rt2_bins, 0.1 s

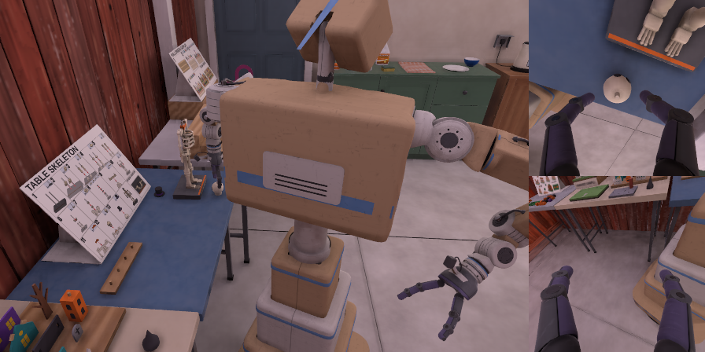R -112 -324 152, -65 56 -51, 74 62 -26, 126, tips 0 -74 146, 0 74 147. L 308 516 73, 0 0 -100, 72 70 0, 68, tips 0 43 146, 0 -42 147. Base. Camera -763 -207 881, 77 36 -53, 42 -91 -1

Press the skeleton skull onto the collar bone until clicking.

0 128 128 128 128 128 128 0 128 128 128 128 128 128 128 128 122 128 128 128 118 128 128 128 128 128 128 128 128 128
